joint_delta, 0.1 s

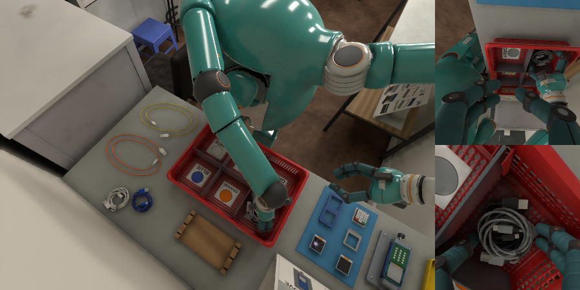R joints 110 -17 -111 41 124 -64 26, 373 240 841, 0 1 -100, 71 71 1, 80, tips 0 -49 145, 12 48 147, -12 48 147. L joints 80 129 -90 123 -33 70 -7, 231 368 1040, 1 -64 -77, 100 0 1, 19, tips 0 19 145, 12 -18 146, -12 -18 146. Torso joints 487. Base. Camera 558 209 1620, -37 -26 -89, -56 83 -1

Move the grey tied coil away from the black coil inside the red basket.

R504503502507500501504501t500500500i500500500m500500500 L500500500500500500500499t500500500i500500500m500500500 B500500500
